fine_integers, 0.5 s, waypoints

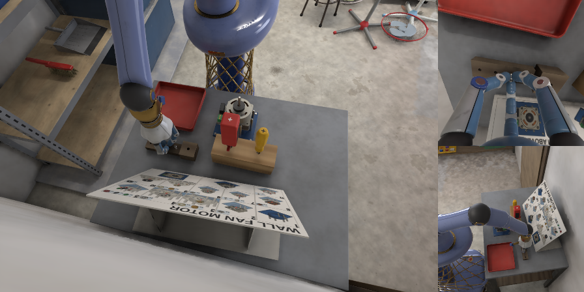R 565 -53 40, 0 -1 -100, 33 94 0, 5, tips 0 -10 146, 9 5 147, -10 6 147. Base. Camera 830 219 688, -41 -14 -90, -23 97 -5
56539,-5291,3963,5316,30924,-87,513,0,-986,14638,902,486,14656,-1003,582,14666,0,0,0

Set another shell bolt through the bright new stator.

56505,-5339,6754,5316,30922,-86,0,0,-742,14547,365,243,14409,-511,306,14379,0,2,1
